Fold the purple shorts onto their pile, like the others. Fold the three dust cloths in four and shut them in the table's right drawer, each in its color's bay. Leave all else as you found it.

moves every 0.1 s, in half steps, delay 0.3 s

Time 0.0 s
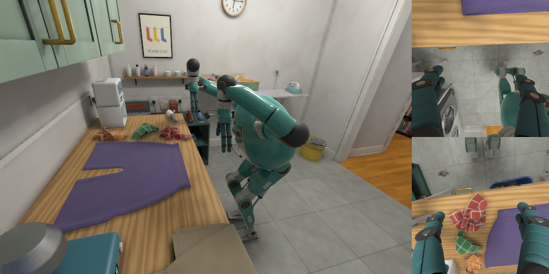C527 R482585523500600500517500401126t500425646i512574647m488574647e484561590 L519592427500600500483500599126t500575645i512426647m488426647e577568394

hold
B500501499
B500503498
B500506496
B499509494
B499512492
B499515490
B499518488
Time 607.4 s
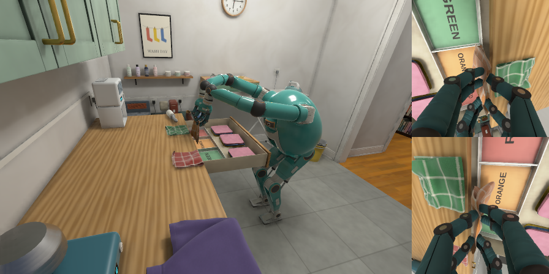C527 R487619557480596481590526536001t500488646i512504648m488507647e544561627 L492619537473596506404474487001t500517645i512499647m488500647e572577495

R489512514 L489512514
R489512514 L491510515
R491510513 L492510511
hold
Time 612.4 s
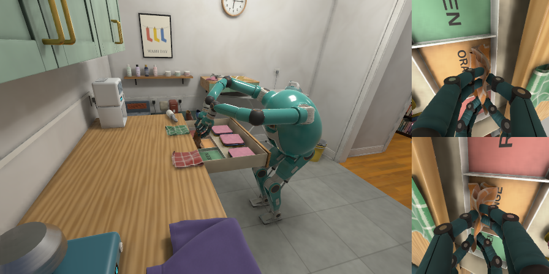C527 R491646565470593477587537534001t500488646i512504648m488507647e543567640 L496646547463593505408464487001t500517646i512499647m488500647e572589492

R519518506499500504500 L521518506499500504500
R519518508499500504500 L519518506499500504500
R519518506497500504500 L519518506499500504500
R520516504497500504500 L520518504499500504500
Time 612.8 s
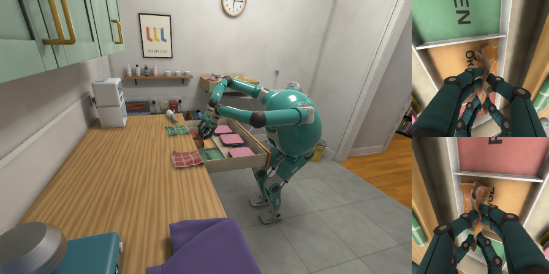C527 R496650566467591476585540534001t500488646i512504648m488507647e543567643 L501650548460591505409461487001t500517646i512499647m488500647e573591488

R519516506 L518516503
R517514505500500502500 L517514505500500502500
R515514505 L515514505499500504500
R515512505500500502500 L516512503
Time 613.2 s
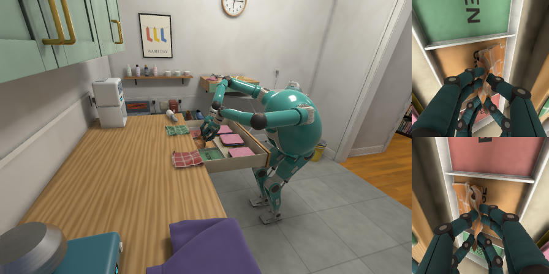C527 R500654568464590475584543533001t500488646i512504648m488507647e544568645 L505654549457590504410458487001t500517646i512499647m488500647e574593486

R515510505499500504500 L516510503
R514508503 L514508503500500502500
R512508502 L512508502
R510508502 L509508504
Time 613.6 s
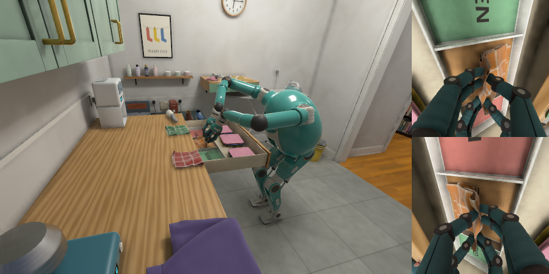C527 R504657569463589474583544533001t500488646i512504648m488507647e544569647 L509657550455589504411456487000t500517646i512499647m488500647e574595484

R509506504 L507506503
Re502492500
L502500500
hold
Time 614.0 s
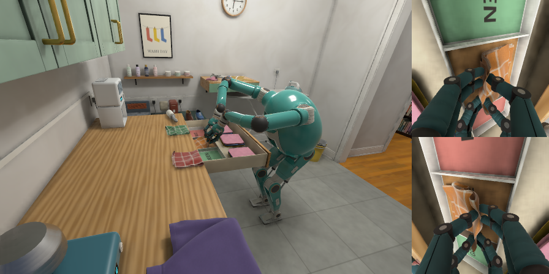C527 R507659569462589474583545533001t500488646i512504648m488507647e544570647 L511659551454589504412455487000t500517646i512499647m488500647e574596484

hold
hold
hold
hold
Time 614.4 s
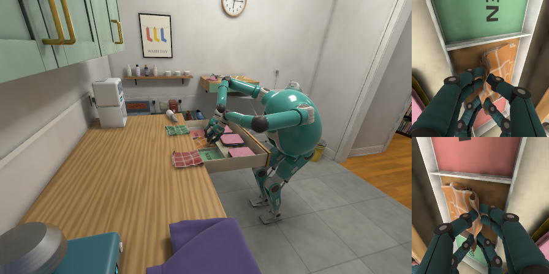C527 R507659570462589474583545533001t500488646i512504648m488507647e544569647 L512659551454589504412455487000t500517646i512499647m488500647e575596484

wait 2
R502500500 L502500500
R506502501500498500500 L504500499500502500500
R508502501498498500500 L506502499
R508502501 L506502501
R506502503 L506500501
R504502503 L506500501
hold
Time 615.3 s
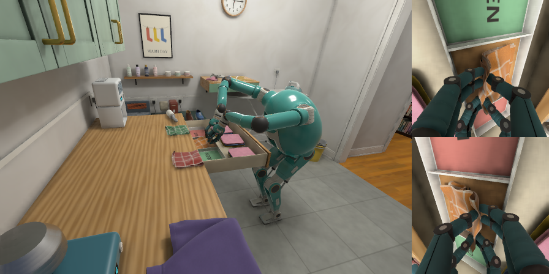C527 R508659570462589473583545533001t500488646i512504648m488507647e544569648 L513659551454589504412455488000t500517646i512499647m488500647e575596483

R502500500
hold
hold
hold
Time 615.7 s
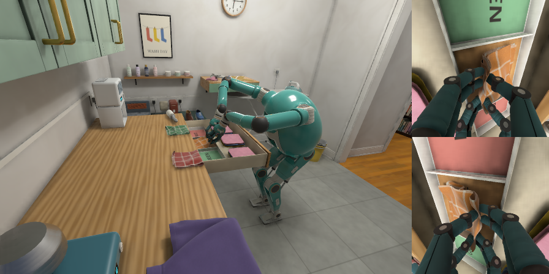C527 R509659570462589473583546533001t500488646i512504648m488507647e544569648 L514659551454589504412455488000t500517646i512499647m488500647e575596483

hold
Rt500521490i500482491m500483492 Lt500480491i500515491m500514492
Rt500514493i500490494m500491495 Lt500486494i500507494m500506495
Rt500502497i500504497m500503498 Lt500495498i500492498m500492499
Rt500494499i500512498m500510499 Lt500502500i500484500m500484500
Rt500492500i500513499m500511500 Lt500504501i500484501m500484501
Lm500488501
Ri500505500m500504500 Li500495500m500495500
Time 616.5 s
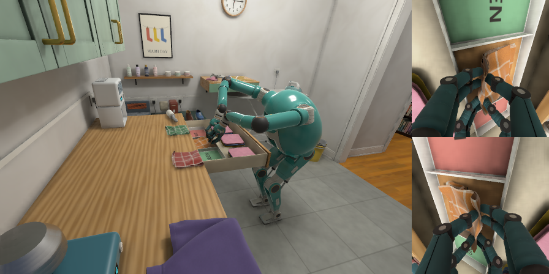C527 R509659570462589473583546533003t500488645i512507647m488509646e544569649 L514659551454589504412455488003t500515644i512495646m488495646e575596483

Rt500500501m500501500 Li500499500m500499500
Rt500501500i500502501
hold
Ri500503502
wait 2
R502498502 L502498502
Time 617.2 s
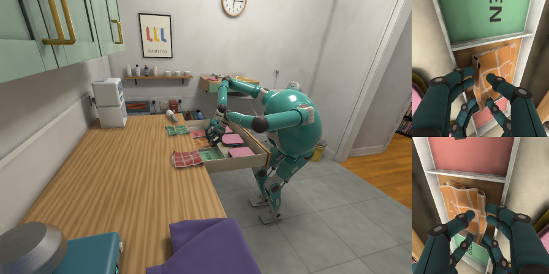C527 R509659570462589473583545533019t500481645i512517647m488518647e544569649 L514659551454589504412455488020t500519646i512482647m488482647e575596483

R505496505i500504501 L504496503
R507492503 L507492503500500502500
R507490503i500503500 L509488504
R509486504500500502500i500501500 L509484504500500502500
R512482502i500499499 L510482502502500502500
R508480501499500504500i500498499 L508480501499500504500
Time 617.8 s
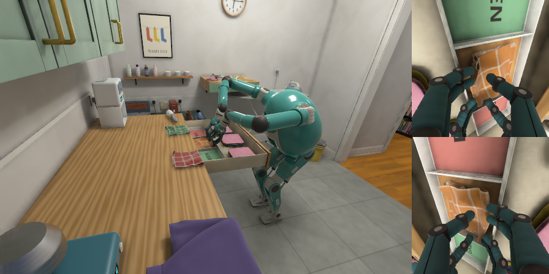C527 R511658571462589473583545533020t500481645i512519647m488518647e545568650 L515658552454588504412454488020t500519646i512482647m488482647e575595483

R504478501 L504478501499500504500
R500474502497500504500i500499500 L502476502499500504500
R500472502497500506500 L502474502499500504500
R500470502499500506500 L501470504499500506500e500478500
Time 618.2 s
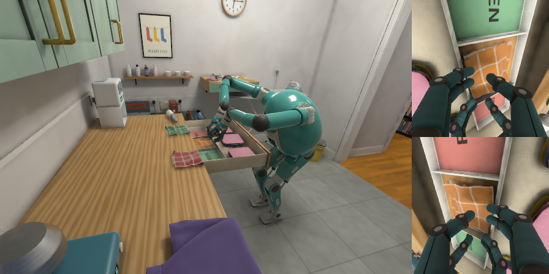C527 R513653572460588473582548533020t500481645i512519646m488518647e546566652 L517653552451587504413452488020t500519646i512482647m488482647e575593482

R498468502499500506500e510480510 L501468504499500506500
R497468504497500506500e512480512 L501468504499500506500
R497468506497500506500 L497468504499500506500
R493468503 L493470505499500506500
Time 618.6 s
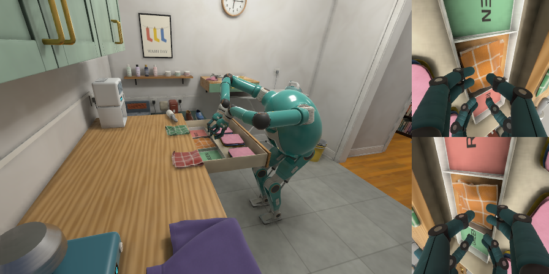C527 R512648572457586471580551532020t500481645i512518647m488518647e548564654 L517648553448585504415449489020t500519646i512482647m488482647e575590482

R492472500499500504500 L493472503499500504500
R488472500499500506500 L490472500499500504500
R485474501497500506500 L486474499499500506500
R484474501497500504500 L486476499
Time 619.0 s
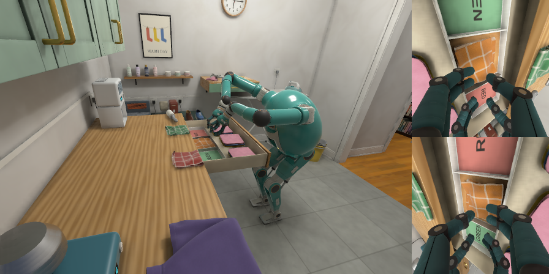C527 R511641573454583470578554531020t500481645i512518647m488518647e550561657 L516641554444583503417445489020t500519646i512482647m488482647e575586482

R484476499499500504500 L484476501501500504500
R484478499499500504500 L482476501501500506500
R484480499497500504500 L482480499
R484480499497500504500 L484482499499500504500
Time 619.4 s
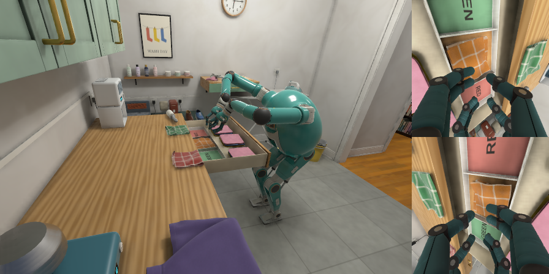C527 R508635573451581469576558530020t500481645i512518647m488518647e551559659 L513635554442581503419443489020t500519646i512482647m488482647e575584483

R484484499499500504500e504490501 L486484499
R486486499 L488488500500500502500
R488490498500500502500 L488490498500500502500
R490492498 L490492498
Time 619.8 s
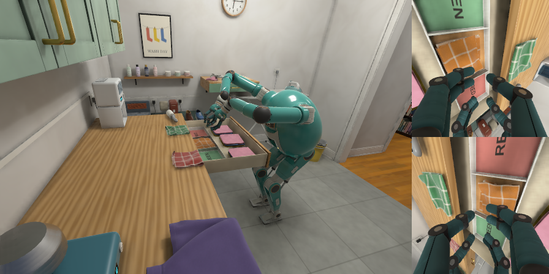C527 R504630572449579468574560530020t500481645i512518647m488518647e552558659 L510630554439579503421440489020t500519646i512482647m488482647e575582483

R494494501500500502500 L492494500500500502500
L496496501
hold
R498500500
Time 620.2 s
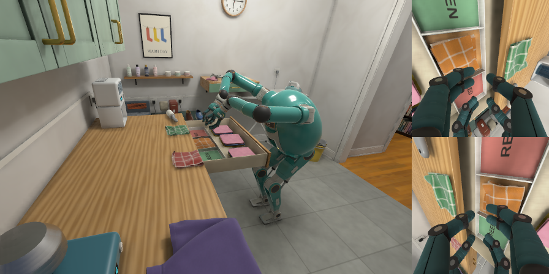C527 R502628572447579467573561530020t500481645i512518647m488518647e552557659 L507628553438579502422439489020t500519646i512482647m488482647e575581484

hold
Rt500494500i500505500m500505500 L498500500t500505500i500496500m500496500
R494498499t500486500i500513500m500513500 L492498499t500513500i500487500m500487500
R486494497 L486496497
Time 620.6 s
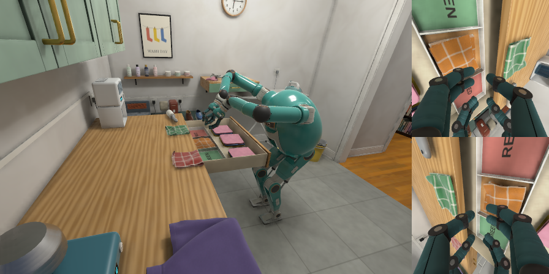C527 R502628572447578467573562530020t500481645i512518647m488518647e552557659 L507628553438578502422438489020t500519646i512482647m488482647e575581484

R480492496500500502500 L482494497500500502500t500508500
R476492496 L478492496
R472494495 L472492495500500502500
R471494494498500502500i500501500m500501500 L471494494500500502500
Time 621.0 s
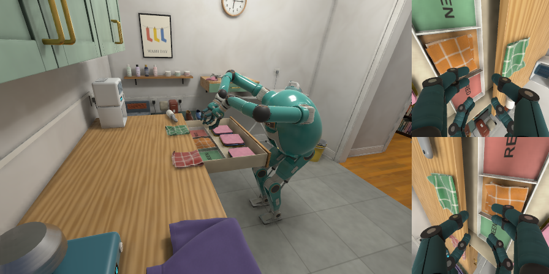C527 R500627572447578467573562530043t500469645i512529647m488529647e552557658 L505627553438578502422438489043t500530646i512471647m488471647e575581484

R469496494 L469496494e496496511
R467496494500500502500e495498485 L467496494500500502500e496494511
R465496493500500502500e493500482 L463496491
R461498493500500502500e491504482 L461498489499500504500
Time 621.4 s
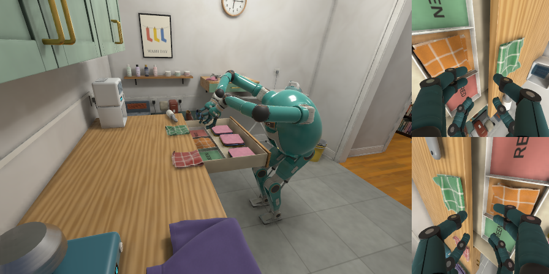C527 R492625571446577467572563529047t500468645i512531647m488531647e551558656 L498626551437577502423437490046t500532646i512469647m488469647e574581487

R459502490 L461500489
R459502490500500502500 L461504491
R459506488 L459508490
R459512488 L459510490
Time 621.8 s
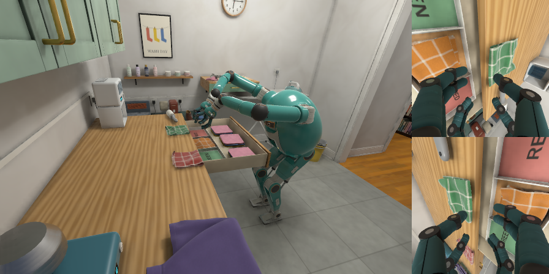C527 R485625569445577466572564529047t500468645i512531647m488531647e550558653 L490625550435576501424436490046t500532646i512469647m488469647e573580489

R463514489 L463514491
R467516492 L467516492
R471520494 L473522493
R475526493 L477526494
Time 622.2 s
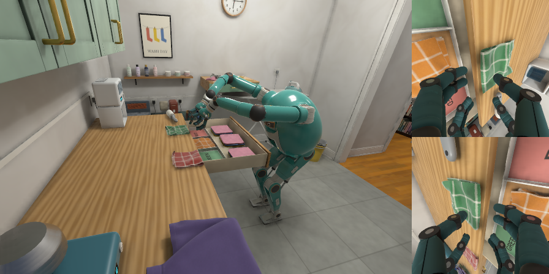C527 R476627567445576466571564529047t500467645i512531647m488531647e547561648 L481627548435576502424436490046t500532646i512469647m488469647e572583493

R483528495 L483528495
R488528498 L487528495
R492526500e496506489 L493526497
R496524499e498504491 L496524499
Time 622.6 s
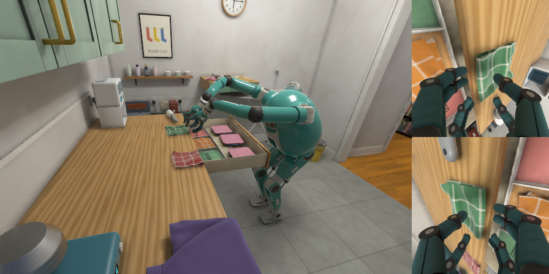C527 R470632565445576466571564529047t500467645i512531647m488531647e544566644 L476632546435576502424436490046t500532646i512469647m488469647e571586496

R498518498 L498520500
R500518500 L500516500
L500508500
hold
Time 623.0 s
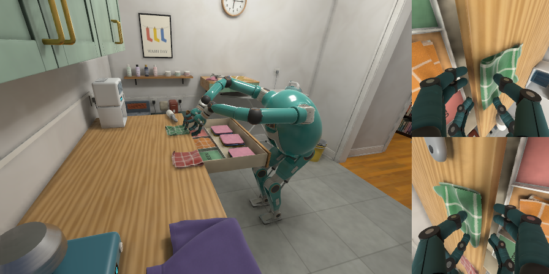C527 R469637565445576466571564529047t500467645i512531647m488531647e543568641 L474638545435576502424436490046t500532646i512469647m488469647e570589497

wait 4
R500502500 L500502500
hold
R500504500 L500502500
L500502500
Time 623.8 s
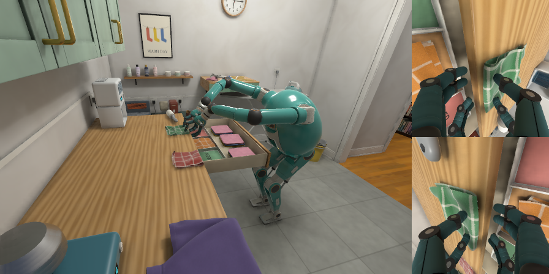C527 R469639565445576466571564529047t500467645i512531647m488531647e543569641 L474639545435576502424436490046t500532646i512469647m488469647e570591498

R500502500 L500504500
R502502500 L502504500
R506504501 L506502501
R507502503 L508502501
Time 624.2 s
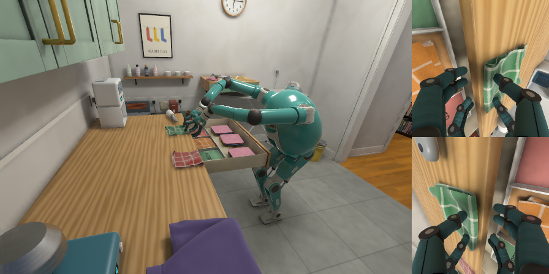C527 R469639565445576466571564529047t500467645i512531647m488531647e542569641 L474640545435576502424436490046t500532646i512469647m488469647e570591498

R509502504 L510502502
R510502502 L509502504
R508502501 L509504504
R508502501 L510504502
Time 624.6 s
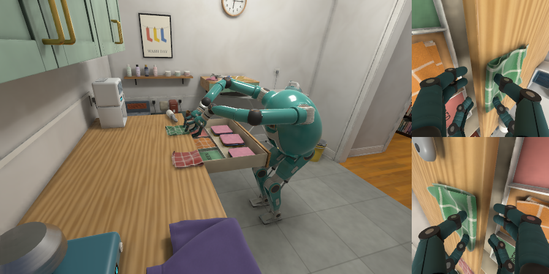C527 R470640565445576466571564529047t500467645i512531647m488531647e543569642 L475640546435576502424436490047t500532646i512469647m488469647e570591497

R510504502 L508502501
R509502504 L508504501
R509502504 L510504502
R509504504 L510502502t500499499
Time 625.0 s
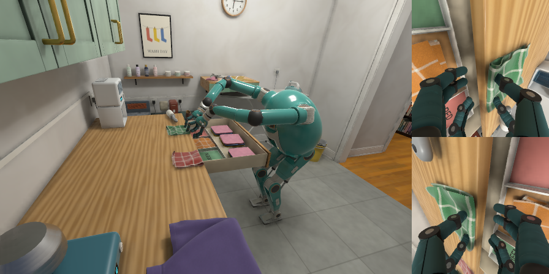C527 R472640566445576466571564529047t500467645i512531647m488531647e543569643 L477641546435576502424435490047t500533646i512469647m488469647e571591495

R508504501 L509502504
R506502501 Lt500498499
Rt500502500
Lt500497500
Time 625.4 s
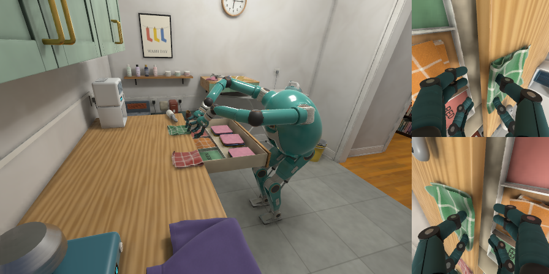C527 R474641566445576466571564529048t500466645i512531647m488531647e543568644 L479641547435576502424435490048t500534646i512469647m488469647e571591494

R500502500 L502500500
Rt500503500
Lt500497500
Rt500504500i500497500m500497500 Lt500496500i500503500m500503500
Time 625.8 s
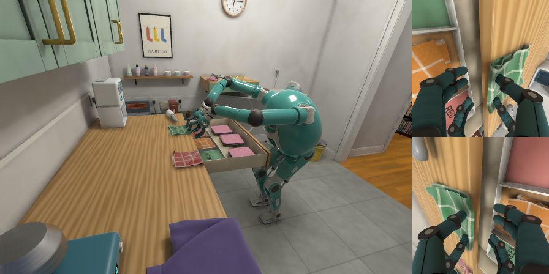C527 R474641566445576466571564529048t500466646i512531647m488531647e543568645 L480641547435576501424435490048t500534645i512469647m488469647e571591494

R500500500t500506500i500495500m500495500 L498500500t500495500i500506500m500505500
R500498500i500495500m500495500 L498498500t500495500m500505500
R500498500t500500499i500495500m500495500 L500498500t500495500i500506500m500505500
R500498500i500495500m500495500 L500498500t500495500i500506500m500505500
R500496500t500499500i500495500m500495500 L500496500t500494500i500506500m500505500
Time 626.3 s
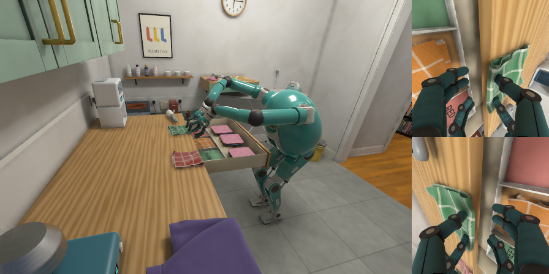C527 R474640566445576466571564529042t500469646i512527647m488527647e544568645 L480641547435576502424435490041t500531646i512473647m488473647e571591494

Ri500495500m500495500 L500496500t500494500i500506500m500505500
R500496500i500495500m500495500 L500496500t500494500i500506500m500505500
R498496500i500495500m500495500 L500496500t500494500i500506500m500505500
R498494498i500495500m500495500 L500496500t500493499i500506500m500505500
